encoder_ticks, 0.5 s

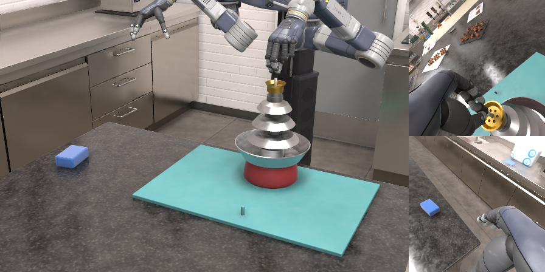R joints -58 90 48 114 -74 -99 -5, 473 -152 335, 24 34 -91, 82 -57 0, 96, tips 15 -12 123, 21 106 124, 4 106 125, -13 107 122, -28 104 102. L joints 84 94 -50 97 77 -91 26, 449 447 349, 10 3 -99, -95 -29 -11, 9, tips 15 -36 123, 24 -61 125, 6 -59 124, -10 -43 56, -22 -42 51. Torso joints 631. Base. Camera 1536 1494 776, -57 -72 -39, -78 62 0
1391,3075,2594,3344,1204,926,1989,96,15,-12,123,21,106,124,4,106,125,-13,107,122,-28,104,102,3006,3112,1482,3153,2927,1009,2346,9,15,-36,123,24,-61,125,6,-59,124,-10,-43,56,-22,-42,51,631,0,0,2048

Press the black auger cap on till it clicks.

1391,3075,2595,3344,1204,926,1989,96,15,-12,123,21,106,124,4,106,125,-13,107,122,-28,104,102,3020,3088,1491,3173,2922,1025,2351,0,18,-58,114,21,-45,119,5,-48,119,-10,-43,56,-21,-41,52,631,0,0,2048
